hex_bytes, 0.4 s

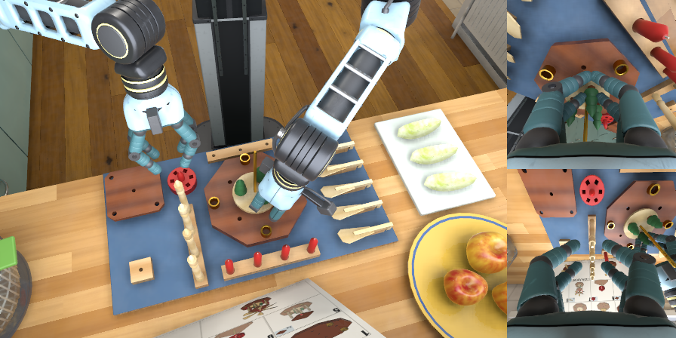R -141 542 345, 6 97 -23, 97 0 25, 29, tips 19 -23 131, 19 23 131, -19 23 131, -19 -23 131. L 34 665 322, -17 98 12, -58 0 -82, 0, tips 19 5 131, 19 -6 131, -19 -14 131, -19 14 131. Base. Camera 738, 0 86 51, 100 0 0

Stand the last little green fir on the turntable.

800800800800800800BCA800800800800800800800800800800800800800800800800800800B228009288248006C88318006F7826800912826800800800
